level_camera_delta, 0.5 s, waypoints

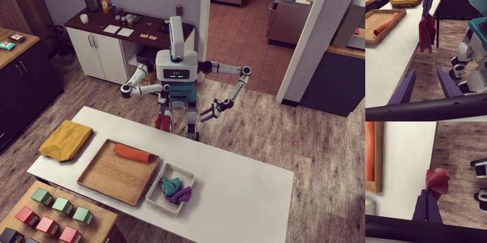R -175 1575 1378, -14 93 -33, 35 36 87, 3. L 149 1583 1353, -77 64 0, 0 0 100, 57. Base. Camera 1721, 0 77 64, 100 1 0

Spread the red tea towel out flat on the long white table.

R496538489477499509497 L500500500 B500500500
